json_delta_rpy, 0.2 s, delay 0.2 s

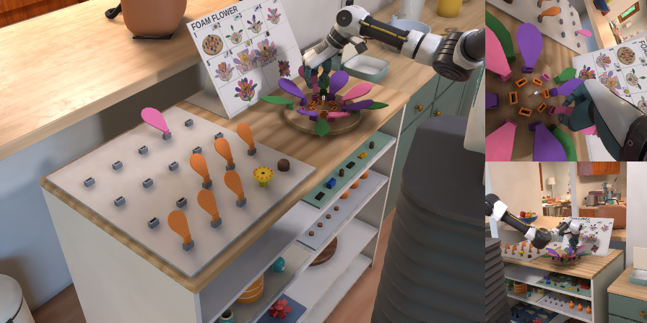R 494 -500 73, 8 -16 -98, 77 64 -4, 5, tips 15 32 124, 16 58 125, 7 45 63, -10 43 56, -22 42 51. Base. Camera 112 809 774, 35 -73 -59, -91 -42 -2

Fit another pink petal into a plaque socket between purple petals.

{"arm": {"position": {"x": 0.4, "y": -0.1, "z": -5.1}, "rotation": {"roll": -0.7, "pitch": 0.8, "yaw": -1.2}, "grip": 0.00}}
